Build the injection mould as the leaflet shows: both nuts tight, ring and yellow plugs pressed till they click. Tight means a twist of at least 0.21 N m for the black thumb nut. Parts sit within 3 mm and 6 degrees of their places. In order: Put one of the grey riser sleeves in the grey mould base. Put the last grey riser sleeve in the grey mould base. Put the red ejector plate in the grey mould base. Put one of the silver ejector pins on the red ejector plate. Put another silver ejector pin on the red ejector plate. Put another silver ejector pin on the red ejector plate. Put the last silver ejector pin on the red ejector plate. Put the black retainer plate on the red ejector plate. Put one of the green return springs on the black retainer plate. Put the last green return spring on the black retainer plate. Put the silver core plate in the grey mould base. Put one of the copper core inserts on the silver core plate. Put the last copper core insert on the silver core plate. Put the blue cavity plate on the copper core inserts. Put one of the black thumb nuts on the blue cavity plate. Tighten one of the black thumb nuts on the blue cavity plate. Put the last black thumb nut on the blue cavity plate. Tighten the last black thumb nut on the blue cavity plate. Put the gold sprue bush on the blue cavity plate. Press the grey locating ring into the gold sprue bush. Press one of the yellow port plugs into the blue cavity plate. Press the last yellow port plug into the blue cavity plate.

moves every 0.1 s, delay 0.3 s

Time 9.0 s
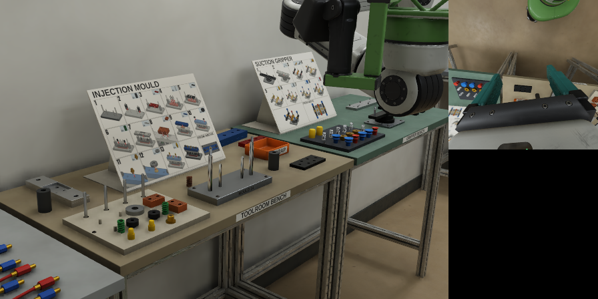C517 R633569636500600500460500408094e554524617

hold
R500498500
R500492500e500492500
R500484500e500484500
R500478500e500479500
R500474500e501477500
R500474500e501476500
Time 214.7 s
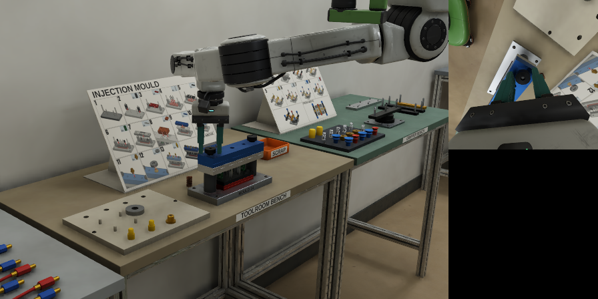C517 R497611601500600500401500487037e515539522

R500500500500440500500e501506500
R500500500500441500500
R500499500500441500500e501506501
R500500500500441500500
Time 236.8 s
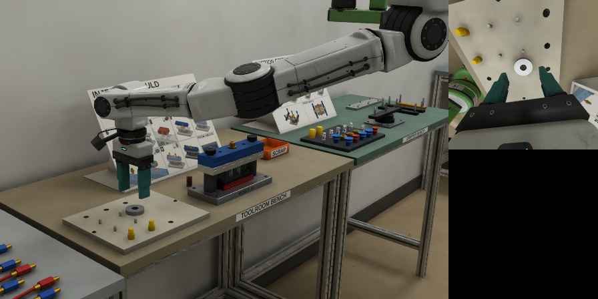C517 R452629567501600500425500567064e519554522

hold
hold
R500504500
R501508501500500500471
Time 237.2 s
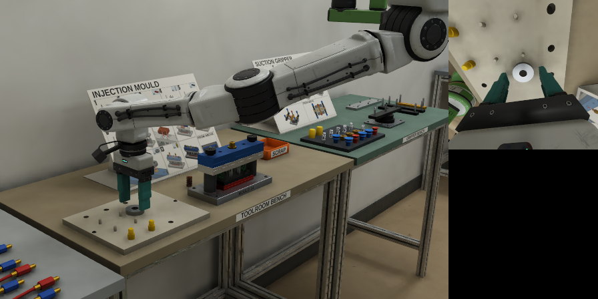C517 R452635567500600500425500566064e519557524

R501508501
R500505500
hold
hold
hold
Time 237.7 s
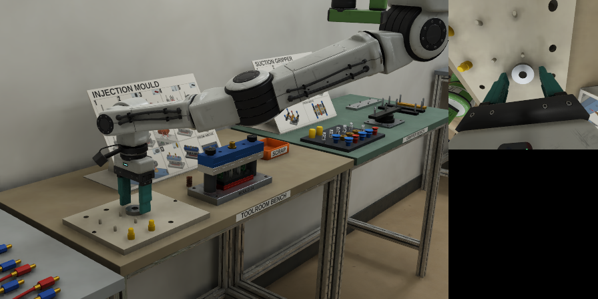C517 R452638568500600500425500566064e520558525

hold
hold
hold
R500488500
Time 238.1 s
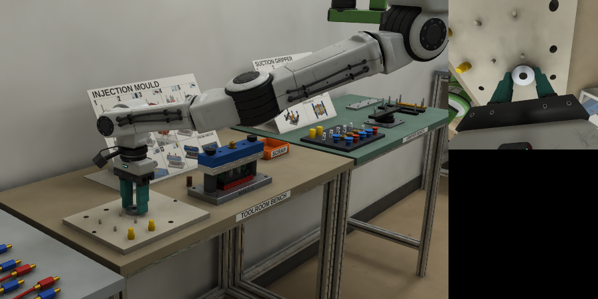C517 R452638568500600500425500566045e520558525

R501476501
R502468505
R505466513
R511470529e494485504
R519477543e493490512
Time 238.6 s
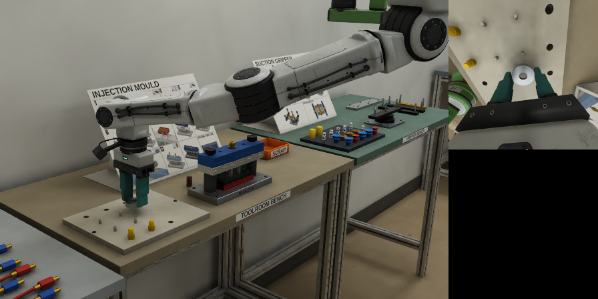C517 R452632568500600500425500566045e519556523

R526479550e494492514
R530479550e495494514
R534479547e495493513
R538479544e496494512
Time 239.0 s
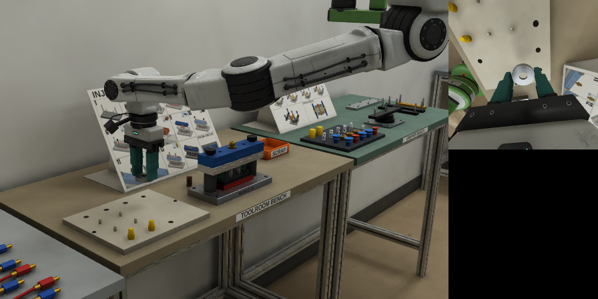C517 R458620582500600500425500566045e517551524

R542478539e496493511
R546478535e497494509
R550479530e498495506
R552479526e498496507
